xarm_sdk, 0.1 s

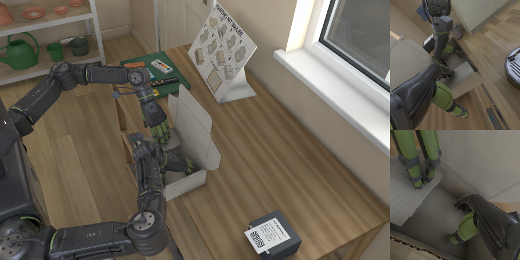R 531 -41 816, 1 0 -100, 100 5 1, 77, tips 12 0 124, 21 93 126, 4 91 125, -12 94 122, -27 95 107. L 518 128 873, 1 -3 -100, -6 100 -3, 96, tips 15 12 123, 21 -104 125, 4 -105 126, -13 -107 122, -28 -101 104. Base. Camera 215 -768 1843, 34 62 -71, 89 -46 2
right.set_servo_cartesian([531.0, -41.4, 816.3, 179.4, -0.2, 92.9])
right.set_gripper_position(683)
right.move_thumb(12.3, -0.2, 124.0)
right.move_index(20.7, 92.6, 125.6)
right.move_middle(4.3, 91.2, 124.5)
right.move_ring(-12.3, 93.9, 121.8)
right.move_little(-27.2, 94.7, 106.7)
left.set_servo_cartesian([517.6, 127.7, 873.2, -178.5, 0.3, -176.7])
left.set_gripper_position(850)
left.move_thumb(14.7, 12.4, 122.7)
left.move_index(21.2, -104.0, 124.8)
left.move_middle(4.4, -104.5, 125.7)
left.move_ring(-12.6, -106.7, 121.7)
left.move_little(-27.7, -101.4, 103.9)
base.move(0.0, 0.0, 0.0)

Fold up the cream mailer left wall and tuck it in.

right.set_servo_cartesian([529.2, -42.9, 802.6, 180.1, 0.0, 92.7])
right.set_gripper_position(674)
right.move_thumb(15.0, 1.6, 124.5)
right.move_index(20.6, 91.9, 125.7)
right.move_middle(4.1, 92.6, 125.6)
right.move_ring(-12.2, 93.5, 121.7)
right.move_little(-27.3, 94.8, 106.7)
left.set_servo_cartesian([520.8, 126.5, 853.6, -180.1, -0.2, -176.7])
left.move_thumb(14.8, 12.5, 122.7)
left.move_index(21.4, -106.2, 123.9)
left.move_middle(4.4, -103.8, 126.4)
left.move_little(-28.5, -104.2, 102.0)
base.move(0.1, 0.0, 0.0)
